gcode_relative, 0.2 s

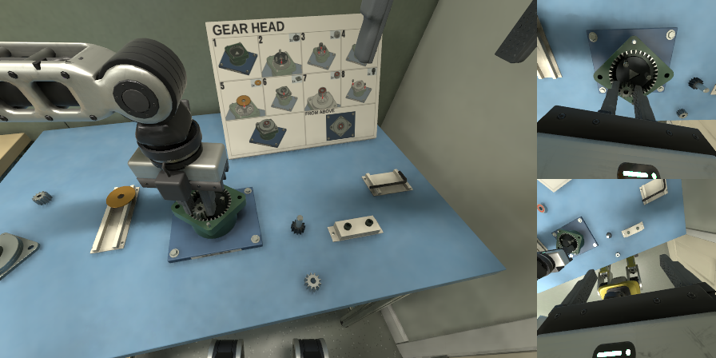R 311 -140 333, 0 0 -100, 0 -100 0, 110. L 325 113 88, 0 0 -100, -8 -100 0, 26. Base. Camera 119 -1 390, 66 0 -75, -1 -100 0

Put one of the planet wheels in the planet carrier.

T2 G91 G1 X0.0 Y0.0 Z-3.6 A0.0 B0.0 C0.0 S15.5
